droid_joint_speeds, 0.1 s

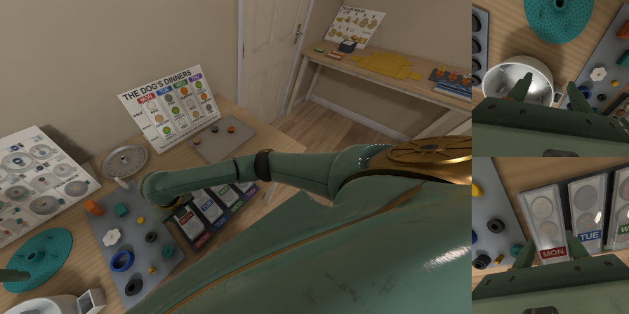R joints 45 7 -74 94 86 -123 107, 337 26 78, -1 -1 -100, 21 -98 0, 58. L joints 101 81 -122 111 -120 79 -151, 353 435 160, 0 -1 -100, 35 -94 1, 69. Torso joints 459. Base. Camera 94 -39 638, 50 -32 -80, -54 -84 0

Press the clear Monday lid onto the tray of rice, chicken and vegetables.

[-0.05, -0.03, -0.02, -0.10, -0.13, 0.11, -0.10, 0.56, -0.01, 0.00, 0.00, -0.01, 0.01, -0.02, -0.01, 0.37, 0.003, 0.000, 0.000, 0.00]
